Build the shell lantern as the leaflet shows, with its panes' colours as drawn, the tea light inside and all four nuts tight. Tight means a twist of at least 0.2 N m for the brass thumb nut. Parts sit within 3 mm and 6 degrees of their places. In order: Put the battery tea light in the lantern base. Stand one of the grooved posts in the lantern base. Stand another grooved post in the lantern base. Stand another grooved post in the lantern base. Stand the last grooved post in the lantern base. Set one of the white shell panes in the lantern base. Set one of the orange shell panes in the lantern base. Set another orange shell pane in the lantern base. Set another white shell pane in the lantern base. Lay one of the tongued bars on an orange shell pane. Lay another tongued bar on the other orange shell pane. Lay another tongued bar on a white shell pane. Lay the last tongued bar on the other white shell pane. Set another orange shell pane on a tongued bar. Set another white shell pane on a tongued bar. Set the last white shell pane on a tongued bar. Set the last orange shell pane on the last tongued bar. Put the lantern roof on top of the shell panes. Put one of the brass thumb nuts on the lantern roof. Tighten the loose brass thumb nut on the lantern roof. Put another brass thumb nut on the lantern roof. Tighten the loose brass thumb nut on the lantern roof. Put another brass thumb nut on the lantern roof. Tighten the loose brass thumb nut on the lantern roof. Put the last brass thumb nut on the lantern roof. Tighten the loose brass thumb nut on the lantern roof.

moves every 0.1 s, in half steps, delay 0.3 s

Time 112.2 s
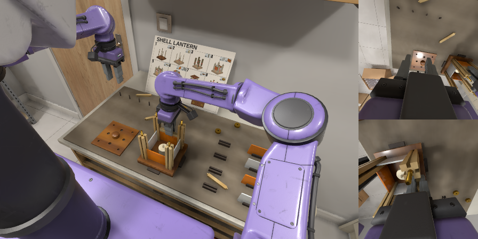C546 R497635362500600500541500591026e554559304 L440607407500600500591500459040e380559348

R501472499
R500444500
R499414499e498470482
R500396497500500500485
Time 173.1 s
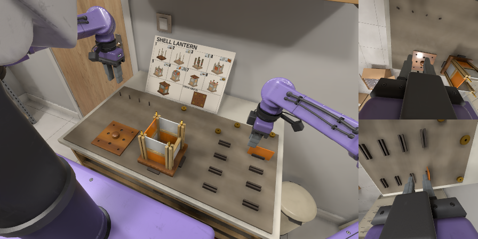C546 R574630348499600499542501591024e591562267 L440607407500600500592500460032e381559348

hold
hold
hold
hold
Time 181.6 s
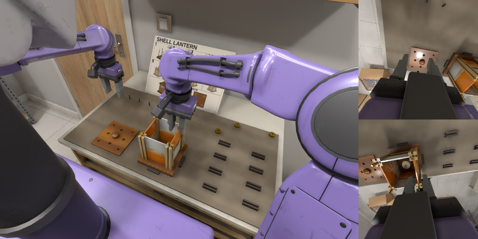C546 R504609345500600500593500462024e545529276 L439619396500600500592500460052e373564345

R619502509500456500500e579534485 L496576424
R617502509500456497500e573536485 L499560442
R615502510500456497500 L500544462
R615500510500454497500 L502526483
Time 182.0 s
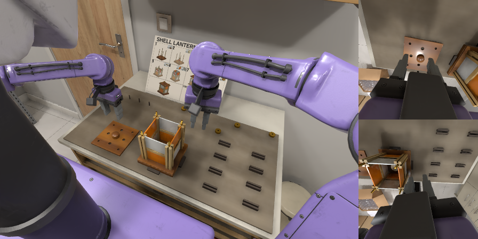C546 R523607346499600500599501486024e559534273 L439635380500600500591500459052e364573342

R617498509500456500500 L500512494
R614496506500456500500
R606498505499460499500e543540488
R584498506500468497500 L500498500
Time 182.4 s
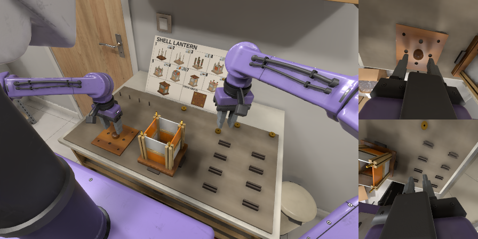C546 R544607348499600500599501514024e572541270 L439644372500600500591500459052e362578341

R558500504500478497500
R530500503501488499500
hold
hold
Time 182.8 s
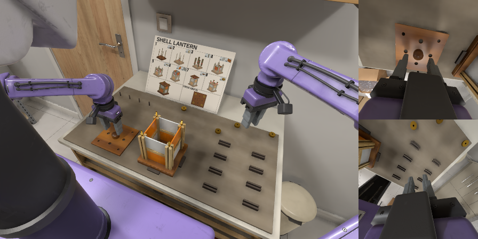C546 R563607349499600500592501539024e581548267 L438644372500600500591500459052e362578341

hold
hold
L500512500
L500522497
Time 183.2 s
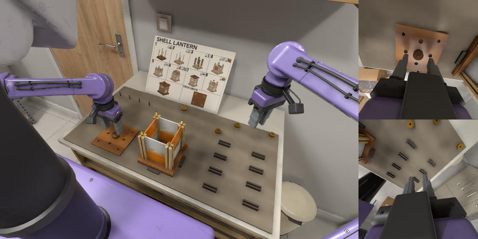C546 R567607350499600500590500544024e582549267 L438644372500600500591500459052e362578341

L499534499
L500538500
L500536503
L500528503
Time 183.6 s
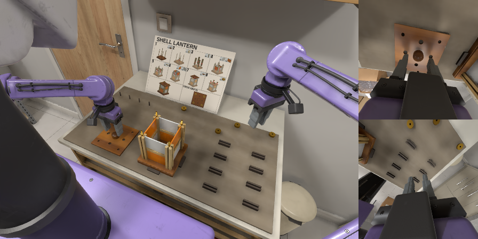C546 R567607350500600500590500544024e582549267 L438647372500600500591500459052e362578341

L500516503
hold
hold
L500500500501500499460
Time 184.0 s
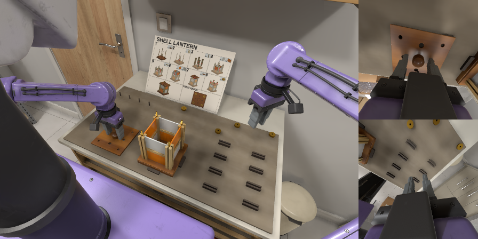C546 R567607350500600500590500544024e582549267 L438653372500600500591500459052e363579342

L500500500500500500460
L500500500500500500460
L499500499500502500490
L499498499500500500490
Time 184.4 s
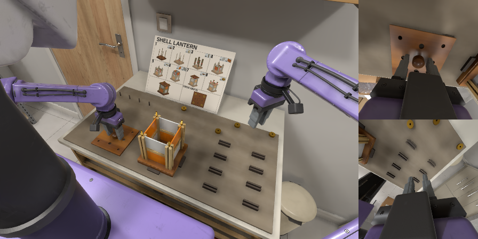C546 R567607350500600500590500544024e582549267 L438653372500600500591500459033e363579342

L500482500500500500490
L504462498
L514432494
L524410489
